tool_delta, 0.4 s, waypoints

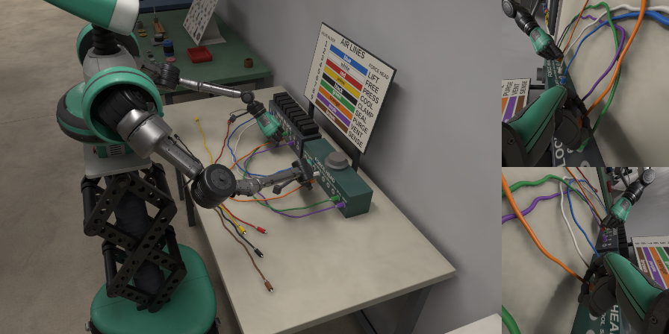R 200 945 1125, 47 85 21, -34 -4 94, 0, tips 17 36 106, 19 55 109, 7 45 64, -10 43 57, -22 41 52. L 104 945 1397, 49 84 23, -34 -6 94, 0, tips 17 -35 107, 19 -54 109, 7 -45 64, -10 -42 57, -22 -41 52. Base. Camera 982, 0 61 79, 100 0 0

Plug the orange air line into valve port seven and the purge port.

R488501516499502500501t500504498i500495497m500500500l501500499 L481499511500502500500t500495498i500505498m500500500r500500500l500500500 B500500500
